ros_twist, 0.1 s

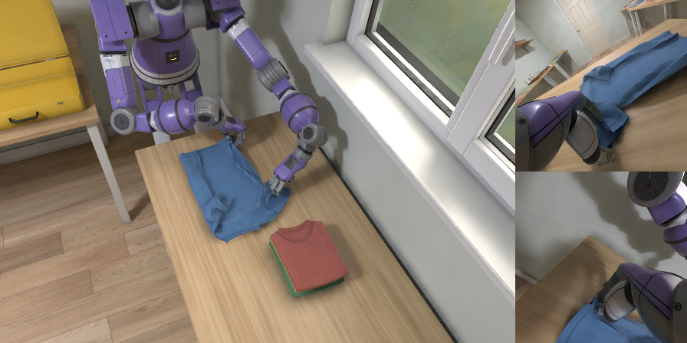R 366 118 841, 0 -1 -100, 6 100 -1, 0, tips 14 40 123, 22 52 126, 2 50 125, -13 47 121. L 619 204 830, 0 -1 -100, -28 96 -1, 54, tips 15 -12 124, 21 -81 125, 4 -81 125, -13 -81 121. Base. Camera 1406 -272 2013, -57 27 -77, 39 92 3

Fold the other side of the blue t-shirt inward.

right_twist: {linear: {x: 0.000, y: 0.000, z: 0.000}, angular: {x: 0.00, y: 0.00, z: 0.00}}
right_gripper: {position: 0.000}
right_thumb: {thumb_x: 0.000, thumb_y: 0.000, thumb_z: 0.000}
right_index: {index_x: 0.000, index_y: 0.000, index_z: 0.000}
right_middle: {middle_x: 0.000, middle_y: 0.000, middle_z: 0.000}
right_ring: {ring_x: 0.000, ring_y: 0.000, ring_z: 0.000}
left_twist: {linear: {x: 0.001, y: -0.002, z: -0.032}, angular: {x: 0.00, y: 0.00, z: 0.00}}
left_gripper: {position: 0.054}
left_thumb: {thumb_x: 0.000, thumb_y: 0.000, thumb_z: 0.000}
left_index: {index_x: 0.000, index_y: 0.000, index_z: 0.000}
left_middle: {middle_x: 0.000, middle_y: 0.000, middle_z: 0.000}
left_ring: {ring_x: 0.000, ring_y: 0.000, ring_z: 0.000}
cmd_vel: {linear: {x: 0.000, y: 0.000}, angular: {z: 0.00}}
